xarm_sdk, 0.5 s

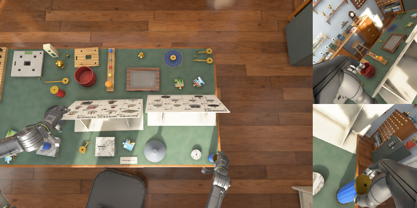R 531 -548 903, 0 0 -100, 97 -23 0, 35, tips 13 15 104, 20 63 105, 5 63 105, -8 34 52, -17 33 46. L 516 216 1158, 0 0 -100, -100 0 0, 81, tips 13 10 103, 18 -89 104, 3 -90 105, -11 -90 102, -24 -88 86. Base. Camera 510 -218 2115, 19 5 -98, 26 -97 0
right.set_servo_cartesian([531.1, -548.4, 903.1, -179.9, 0.1, 76.6])
right.set_gripper_position(373)
right.move_thumb(12.7, 14.9, 104.3)
right.move_index(20.2, 62.8, 105.1)
right.move_middle(5.2, 63.0, 105.0)
right.move_ring(-8.2, 33.8, 51.5)
right.move_little(-17.3, 33.0, 46.5)
left.set_servo_cartesian([516.1, 215.9, 1158.3, 179.8, 0.1, -90.0])
left.set_gripper_position(850)
left.move_thumb(12.6, 10.3, 103.3)
left.move_index(17.7, -89.0, 104.3)
left.move_middle(3.4, -89.5, 105.2)
left.move_ring(-10.5, -90.1, 102.1)
left.move_little(-23.7, -87.9, 85.7)
base.move(0.0, 0.0, 0.0)

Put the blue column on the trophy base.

right.set_servo_cartesian([522.7, -498.0, 1004.0, -179.9, 0.0, 85.7])
right.set_gripper_position(213)
right.move_thumb(14.8, 39.5, 97.8)
right.move_index(18.4, 50.2, 102.6)
right.move_middle(4.8, 49.4, 100.5)
right.move_ring(-8.1, 33.7, 48.6)
right.move_little(-17.7, 34.1, 43.2)
left.set_servo_cartesian([516.0, 216.0, 1158.3, 179.8, 0.0, -90.0])
base.move(0.2, 0.0, 0.0)
